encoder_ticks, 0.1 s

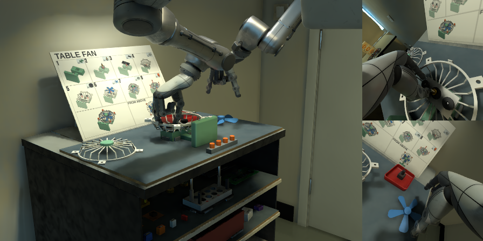R joints 78 60 -120 103 17 -34 107, 662 -260 113, 0 0 -100, 99 13 0, 73, tips 9 -10 133, 16 112 134, 7 47 80, -11 44 71. L joints 69 12 -92 79 55 -102 156, 622 8 62, 1 0 -100, -35 -94 0, 14, tips 15 -29 134, 16 -72 135, 7 -47 75, -11 -44 70. Torso joints 834. Camera -245 675 346, 75 -62 -25, -64 -77 -2
2938,2732,686,3223,2236,1662,3268,73,9,-10,133,16,112,134,7,47,80,-11,44,71,2830,2186,997,2943,2673,888,3822,14,15,-29,134,16,-72,135,7,-47,75,-11,-44,70,834

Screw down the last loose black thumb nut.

2938,2732,686,3222,2236,1663,3268,74,9,-10,132,16,112,134,7,47,80,-11,44,71,2831,2184,996,2941,2673,888,3821,13,15,-29,134,16,-71,135,7,-46,78,-11,-44,71,834
